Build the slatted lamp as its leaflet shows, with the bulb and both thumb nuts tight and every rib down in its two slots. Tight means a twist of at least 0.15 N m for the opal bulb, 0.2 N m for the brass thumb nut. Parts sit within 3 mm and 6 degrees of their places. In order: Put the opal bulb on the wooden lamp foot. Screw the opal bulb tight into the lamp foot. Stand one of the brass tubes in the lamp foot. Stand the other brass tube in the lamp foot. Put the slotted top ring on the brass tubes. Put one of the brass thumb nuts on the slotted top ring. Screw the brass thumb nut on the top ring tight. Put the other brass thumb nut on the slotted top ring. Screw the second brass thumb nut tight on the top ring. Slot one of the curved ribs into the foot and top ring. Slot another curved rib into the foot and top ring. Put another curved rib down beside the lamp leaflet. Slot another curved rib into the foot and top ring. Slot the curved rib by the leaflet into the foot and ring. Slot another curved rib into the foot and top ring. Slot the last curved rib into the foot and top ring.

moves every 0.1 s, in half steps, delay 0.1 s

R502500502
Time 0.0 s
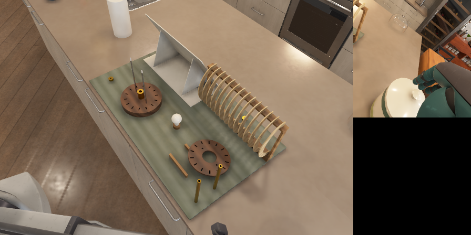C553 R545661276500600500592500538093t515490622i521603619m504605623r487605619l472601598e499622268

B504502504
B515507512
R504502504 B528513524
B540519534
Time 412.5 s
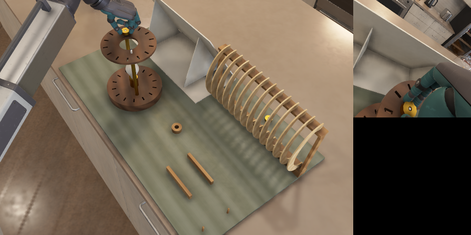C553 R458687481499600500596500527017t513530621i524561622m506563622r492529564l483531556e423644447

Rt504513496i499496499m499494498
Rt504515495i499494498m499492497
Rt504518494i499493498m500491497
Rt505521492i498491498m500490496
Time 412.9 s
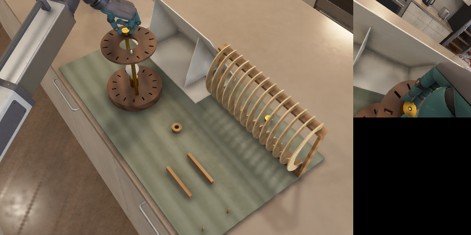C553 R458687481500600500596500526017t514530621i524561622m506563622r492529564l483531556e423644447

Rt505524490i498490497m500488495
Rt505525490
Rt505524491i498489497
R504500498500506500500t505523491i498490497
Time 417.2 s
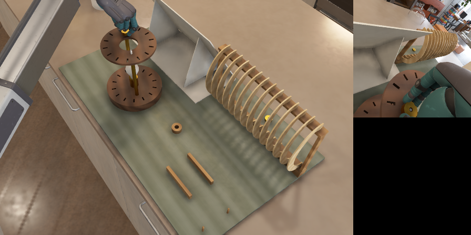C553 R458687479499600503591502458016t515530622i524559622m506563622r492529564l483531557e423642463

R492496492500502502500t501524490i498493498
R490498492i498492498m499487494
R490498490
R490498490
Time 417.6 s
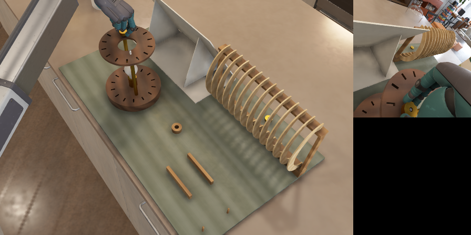C553 R456686479498600503591503458016t514530622i523559622m507563622r492529564l483531557e422642463

R492498490t503521492i499494498m499489495
R492498490t503518493i499497499m499491496
R490498490t503516494
R488500490t503520493i499495499m498488495
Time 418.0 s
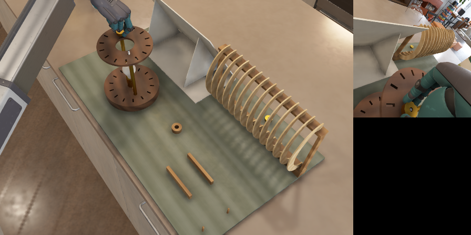C553 R454686478498600503591503458016t514530621i524560622m507564622r492529564l483531557e420642462

R490498488t504527488i498489497m498484493
R490498488t504530486i498487496m498483492
R492500490i497486495m499482492
R496500492t503528488i497487496m500485493
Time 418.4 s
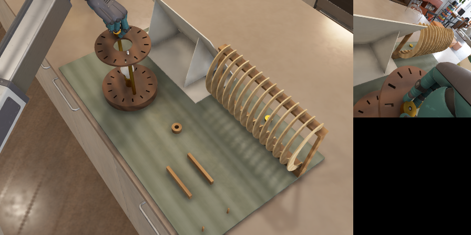C553 R451686477499600503591503458015t516531621i524560622m504561622r492529564l483531557e417642461

Rm501487494
hold
Rt502527489i498488496m501488495
R500500492t502524491i498489497m501489496
R498500490t502523491i498490497m501490495
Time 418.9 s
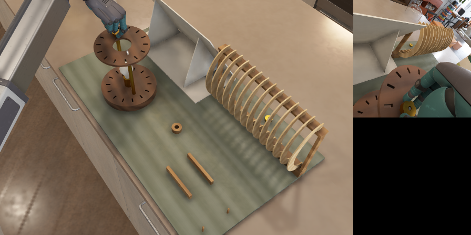C553 R451686477498600503591503458015t515531622i525560622m505561622r492529564l483531557e417642460

R494500488t501522492m501490496
R492500488t501520493i497491498m500491496
R492502488t501518494i497492498m500492497
R494502486t501519493
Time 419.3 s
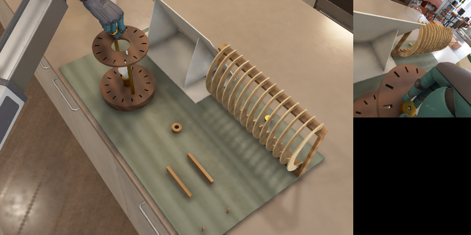C553 R449686476498600503591503458016t515530622i525560622m506561622r492529564l483531557e415642459

R494502484t501517494i498494498m500493497
R494502484t501516495i498495499m500494498
R494504486t502516495
R494504486t502517495
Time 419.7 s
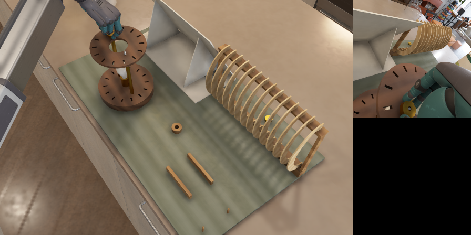C553 R447685474498600503591503458016t514529622i525560622m506561622r492529564l483531557e414641457

R494506486
R492506486498500502500
R492506486
R494504486t501518494i498491498
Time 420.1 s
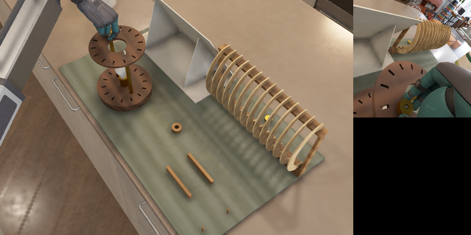C553 R444686472498600503591503458015t516529622i524562623m506556620r492529563l483531557e412642456

R496500486t500519494
R498500490t503520494m500499500
R498498490t504518494
R496498488t504516495i498494498m500501500
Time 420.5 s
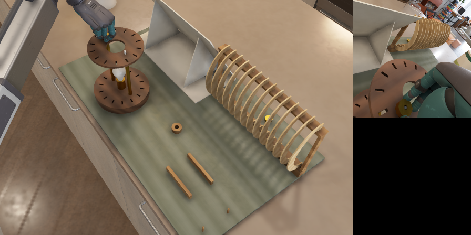C553 R443686471498600502591503458014t514529623i524561623m506555620r492529563l483531557e410642454

R496498488t503514496i498495499m500502501
R496500488t502512497i499496499m500503501
R498500490498502500500l501500501
R500500496t501511497l501500502
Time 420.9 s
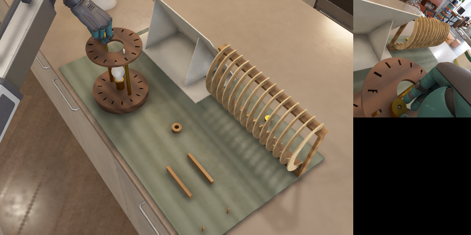C553 R441686468498600502590503458009t514534622i523558622m506557621r492529563l483531557e409642453

R500504502498500498500t502501501i501503501m501504502r499502513l499501512
R498506504l499501512
R504500500500500502500t502494502
Rt502494502m500501500r500501504l500500504
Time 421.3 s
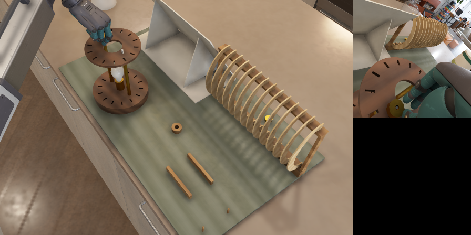C553 R440686468498600501590502457009t513536622i524560622m507561623r491531576l482532568e408643453

Rr500500502l500500502
Rt503497501
Rt503499500r500500501l500501501
R504492498t503501500m500499500
R504482496t503502500
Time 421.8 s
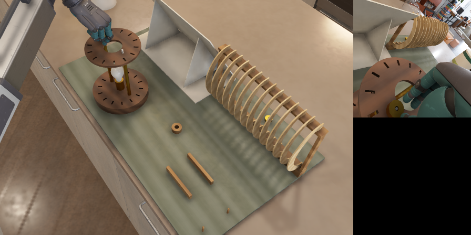C553 R441686468497600501590503457014t514531623i524561622m506561623r491531578l482532570e409642453

R504478498500494500500t502503499
R504484500500480498500t500503499
R502490502500470498500t499498499i500503500m500504500
R502494504500464498500t498493500i500507500m500507500
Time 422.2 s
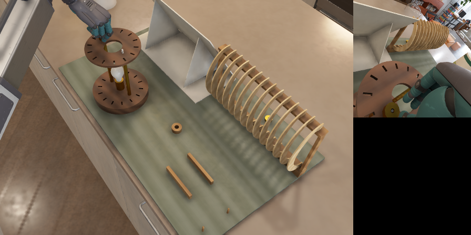C553 R441682468498600501594502466011t517534622i524561623m506560623r491531578l482533570e408639450

R502496508500464498500t499490500i500510500m500510500
R500496508500462498500t499489500i500512500m500511500
R500498508502462498500t500492500
R500498508502462498500t500495500m500505500
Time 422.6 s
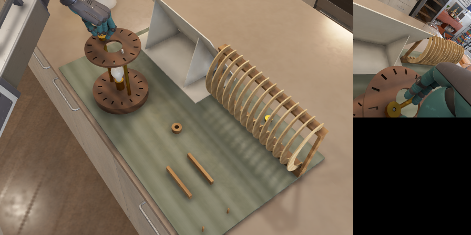C553 R441682470499600500600501492033t515524622i524572623m506572623r491531578l482533570e406639445

R502498506500464500500
R502498504500464500500
R502500504502464500500
R502500506502462500500
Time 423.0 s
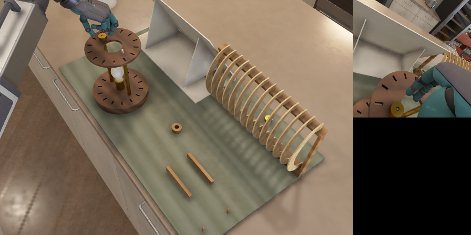C553 R440681472500600500598500519040t515521622i524575623m507575623r491531578l482533570e407639439

R502500506502462500500
R502500504500464500500
R502500502500464500500
R502500502500464500500
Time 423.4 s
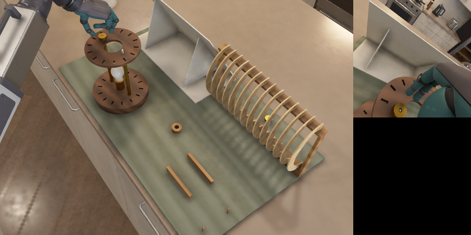C553 R440681473500600500590500545040t515520622i524575623m507575623r491531578l482533570e410640434

R504500502502462502500
R504500504502464502500
R502500502500464500500
R502502500500462500500
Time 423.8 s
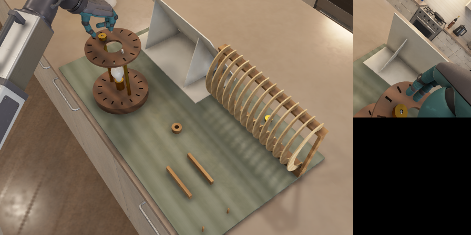C553 R440682474500600500572500569040t515520622i524575623m507575623r491531578l482533570e414640430

R504502500502468502500
R504500500502478502500
R504500500500486500500
hold
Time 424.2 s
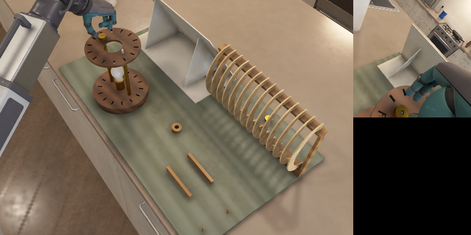C553 R440682474500600500558500581040t515520622i524575623m507575623r491531578l482533570e418640427

R502500498
hold
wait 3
R504500498
hold
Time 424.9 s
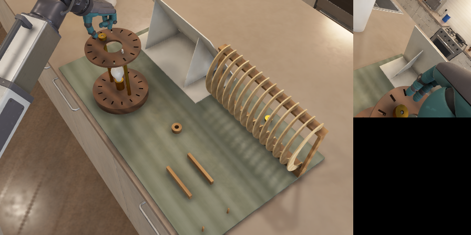C553 R440682474500600500558500582040t515520622i524575623m507575623r491531578l482533570e418640427

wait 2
Rt500499500i500501500m500499500
Rt500493501i498508500m499491497
Rt500482502i496519499m498482491
Rt500475501i495524497m499468475
Rt500476499i495520496m500473471
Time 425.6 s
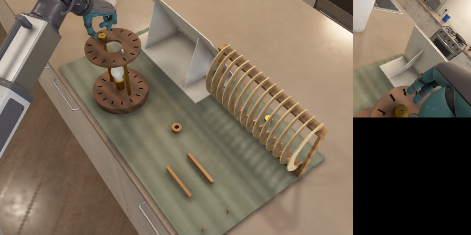C553 R440682474500600500558500582051t515509624i521588623m505562617r491531578l482533570e418640427

Rt500485498i495511496m501482478
Rm501493490
Rm501496493
hold
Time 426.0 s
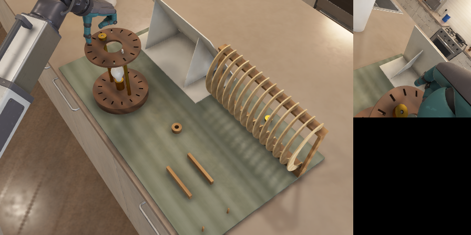C553 R440682474500600500558500582065t515490622i516603619m506538591r491531578l482533570e418640427

Rt500504500i500497501
Rt500507500i500494502
R504502498t500510500i500491503
Rt500511500i500490503
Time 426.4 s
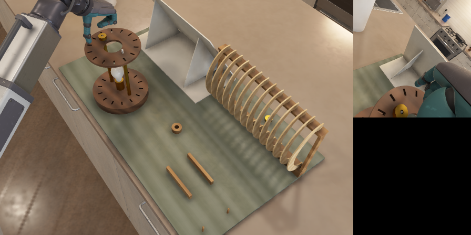C553 R440682474500600500558500582058t515495622i516599620m506536587r491531578l482533570e418640427

Rt500511500i499489502
Rt500511500i499489502
Rt500510500i500489501
Rt500508500i500490501
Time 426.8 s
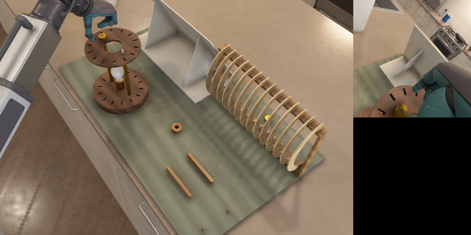C553 R440682474500600500558500582038t515508622i515586623m506536587r491531578l482533570e418640427

Rt500506500i500490500
Rt500505500i500490500
Rt500505500
Rt500506500
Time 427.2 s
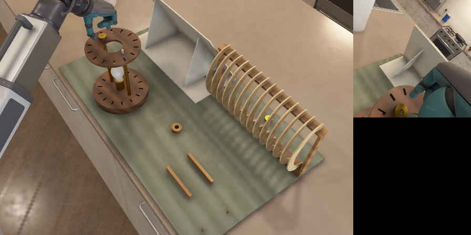C553 R440682474500600500558500582022t515517622i515572623m506536587r491531578l482533570e418640427

Rt500497500i500498500
Rt501508498i501487498m500499498r500500498l501499499
Rt500500499i500501500m499500500r500501500l500500501
Rt500504500m500500501r500500501
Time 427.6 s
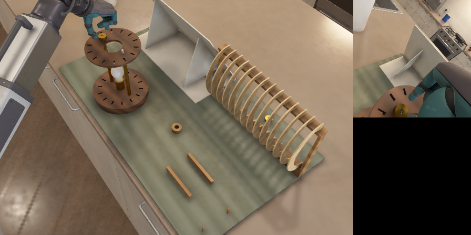C553 R440682474500600500558500582013t516522621i516564622m506536586r491531577l482532570e418640427

Rt500506499i500499500m500501500r500499500l500501500
R502502500t501518496i502483496m501498496r500499496l501499497
R502504500t500501500i500502500m500500499r500500499l501500500
R502504498i499508501m500500501r500501501l500500501
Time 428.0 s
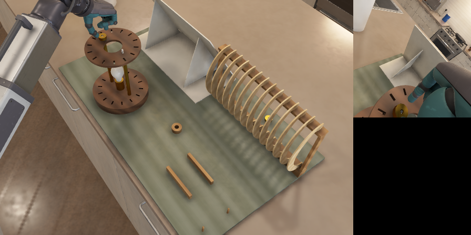C553 R440682474500600500558500582001t516531620i516559621m506536585r491531576l482532569e418641427

R504504498
R504506500
R504508500
R502506500
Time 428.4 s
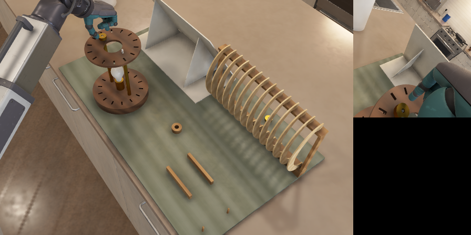C553 R440684474500600500558500582015t515524622i515571623m506536587r491532578l482532571e418642427

R502504500
R502504500
hold
hold
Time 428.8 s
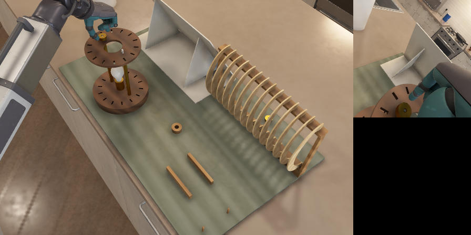C553 R440685474500600500558500582015t515523622i515571623m506536587r491532578l482532571e418643427

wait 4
R502504500
R502508500
R502508500
R504508498
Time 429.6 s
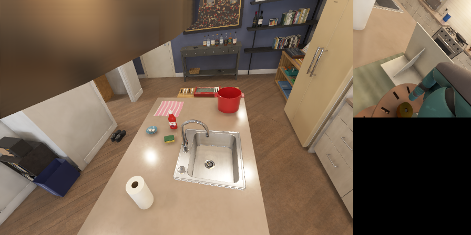C540 R327698249500600500599500510015t515523622i515571623m506536587r491532578l482532571e277656235

R503508497
R501508498
hold
hold
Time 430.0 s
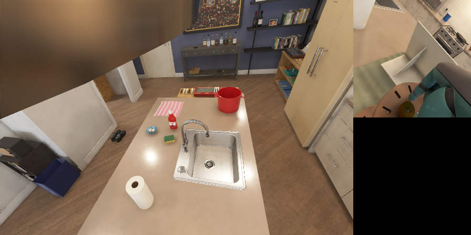C540 R327700249500600500599500510015t515523622i515571623m506536587r491532578l482532571e277657235

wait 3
Rt500503500i501493499
Rt500504500i501492499
Rt500504500
Rt500504500i500499500
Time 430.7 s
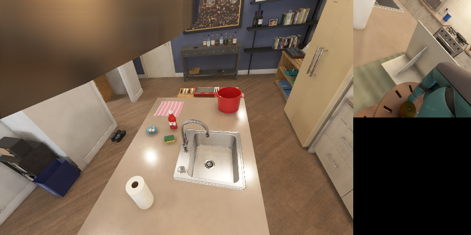C540 R327700249500600500599500510009t515527622i516565623m506536587r491532578l482532571e277657235

Rt500501500i500503500
Rt500505499i500498500m500500498r500499498l500500499
Rt500506498i500496499m500498496r500499496l501499496
Rt500505499i500497500m500498496
Rt500502499i500500499m500498496r500499496l501499496
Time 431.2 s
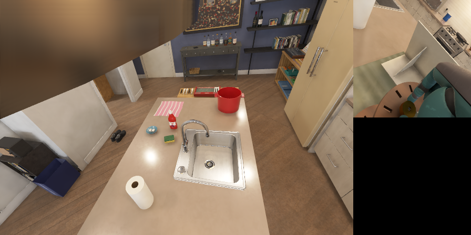C540 R327700249500600500599500510007t515528622i516565622m506535583r491531575l482532567e277657235

Rm500498496r500499496l501499496
Rt500506499i500497499m500499496r500499496
Ri500496499r500499496
Rm500500497r500500496l500500499
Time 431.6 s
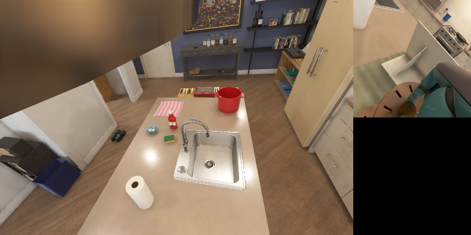C540 R327700249500600500599500510006t515528622i515565622m506533579r491530571l483531563e277657235

Rt500507499
Ri501496500m500500498l501500499
Rm500500498r500500498
Rt500507498i501495499r500500497
Rt500508498i501493499m500499498r500500497l501500499
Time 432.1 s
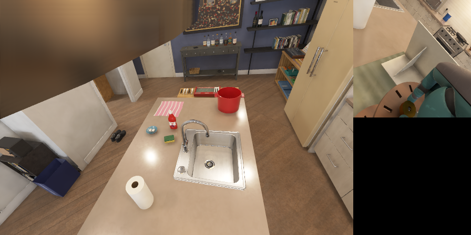C540 R327699249500600500599500510006t515528622i516564623m507533575r492530568l483531561e277657235

Rm500499497r500500496l500500498
Rt500509498r500500496
Rt500509497m500500497r500500496l500500498
hold
Rt500510497m500500498
Rm500500498l501500499
Ri500493499
hold
Rt501505498i501495499m500500502r500500502l500500502
Rt500496500i500504501m500501504r500500504l500500503
Rt498495500i502505501m500501505r500501505l500500504
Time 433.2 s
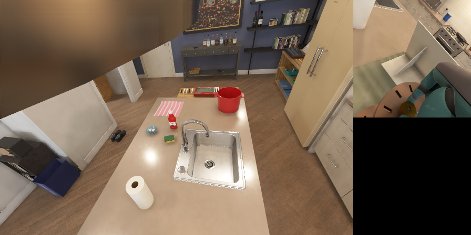C540 R327700249500600500599500510007t516527622i516565623m507533573r492529566l483530559e277657235

Rt493497500i507503501m500501505r500501504l500501504
Rt487502500i512498500r500501503
Rt485507500i514494499m500501503r500500503l500501503
Rt490509500i510492499m500501502
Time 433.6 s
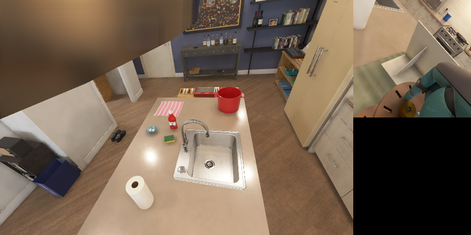C540 R327700249500600500599500510008t504527622i528565623m507534578r492530571l483531563e277657235

Rt498510500i502492499m500501502
Rt506511499i495489498m500500502r500501501l500500501
Rt509512498i492488497l500500501
Rt511508499i495492498r499501501
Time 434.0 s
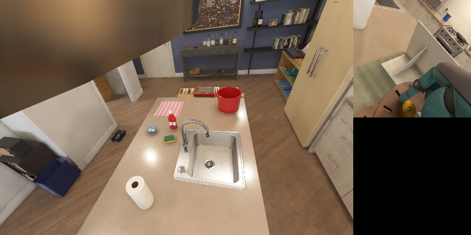C540 R327700249500600500599500510000t501534622i528557622m507535580r492531573l482531565e277657235

Ri495493498m500500501l500500501
Rt511507498i495493498r500500501
Rt512508497i494493498
Rt513508497i494493498l500500501
Rt514509497i494493498m500501501
Rt514510497i494493498
